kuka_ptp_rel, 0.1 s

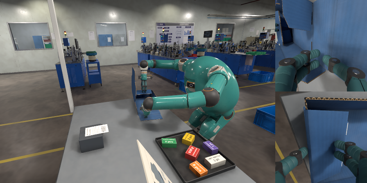R joints 96 67 -56 110 91 -86 -25, 509 -150 884, 8 18 -98, 0 98 18, 50, tips 0 -34 146, 12 33 147, -12 33 147. L joints 85 70 -65 80 140 -63 -82, 567 165 836, -4 -80 -60, 3 60 -80, 4, tips 0 11 146, 12 -10 147, -12 -10 147. Torso joints 380. Base. Camera 752 1057 1304, -15 -93 -33, -99 17 -3

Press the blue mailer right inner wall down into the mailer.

R: GRIP(49.4)
L: PTP_REL {A1 0.69, A2 -1.64, A3 0.27, A4 -3.71, A5 -0.17, A6 -1.99, A7 -0.89}
L: GRIP(4.6)
